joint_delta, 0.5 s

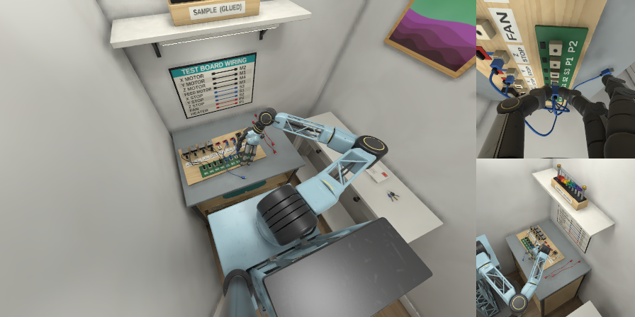R joints 83 98 84 125 106 -67 37, 534 -45 99, 1 56 -83, -100 -1 -2, 8, tips 0 -18 175, 30 94 177, 0 13 178, -30 94 177. Torso joints 622. Base. Camera 5 177 909, 50 -20 -84, -37 -93 0

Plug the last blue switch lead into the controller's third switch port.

R498521483493492517493492t500506498i500500500m500489496r500499500 T495 B500500500
